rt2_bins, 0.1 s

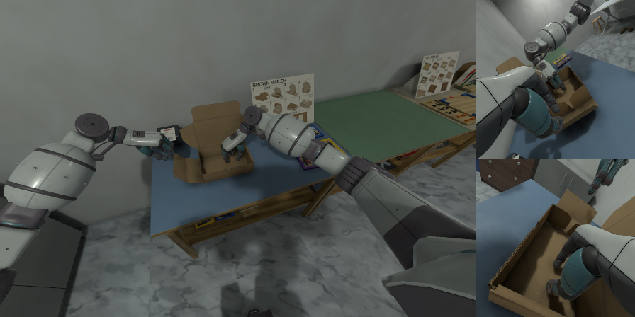R 723 -114 29, -1 -1 -100, -6 100 -1, 16, tips 21 33 153, 23 83 155, 9 54 93. L 706 172 144, 9 -30 -95, -3 95 -30, 0, tips 22 -43 152, 25 -72 154, 9 -54 91. Base. Head -13 48. Camera 190 -18 646, 65 -15 -75, -23 -97 0

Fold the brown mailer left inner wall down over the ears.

0 128 128 124 128 128 128 223 128 128 128 128 128 128 128 128 128 128 132 127 125 130 128 255 128 124 128 129 132 128 128 128 126 128 128 128 128 128
